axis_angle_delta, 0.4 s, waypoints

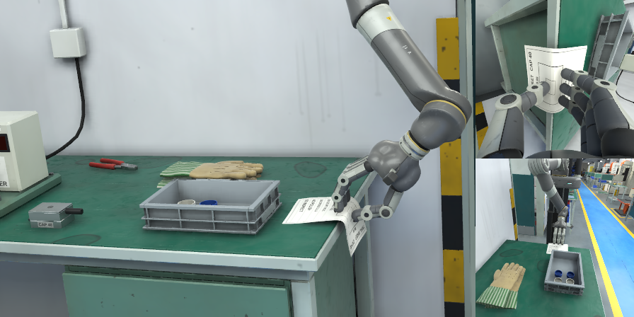R 433 60 836, 71 0 -70, 70 0 71, 18, tips 0 -22 176, 30 20 178, 0 19 178, -30 19 178. Camera 54 1615 1418, 36 -89 -27, -93 -35 -10

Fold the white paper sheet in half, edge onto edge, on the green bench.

position: 1.3 0.1 -1.2; rotation: -0.13 0.99 -0.04 0.4; gripper: 3.0; thumb: 0.0 -0.6 0.0; index: 0.0 0.6 0.0; middle: 0.0 0.6 0.0; ring: 0.0 0.7 0.0
